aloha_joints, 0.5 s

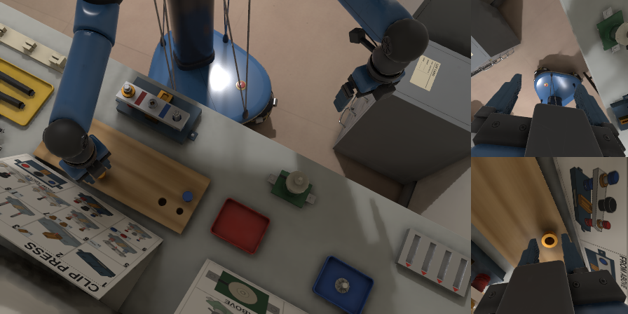R joints 30 15 73 0 -88 -56, 467 -435 60, 0 0 -100, 44 -90 0, 41. L joints -4 21 90 0 -111 4, 553 187 203, 0 0 -100, 0 -100 0, 94. Torso joints 830. Base. Camera 812 -277 1011, -26 17 -95, 36 93 7
[-0.061, 0.365, 1.569, 0.000, -1.934, 0.061, 1.00, 0.517, 0.258, 1.274, 0.002, -1.531, -0.973, 0.44, 0.830, 0.000, 0.000, 0.000]

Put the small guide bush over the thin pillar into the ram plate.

[-0.061, 0.365, 1.568, 0.000, -1.934, 0.061, 1.00, 0.516, 0.267, 1.217, 0.002, -1.484, -0.972, 0.22, 0.830, 0.000, 0.000, 0.000]
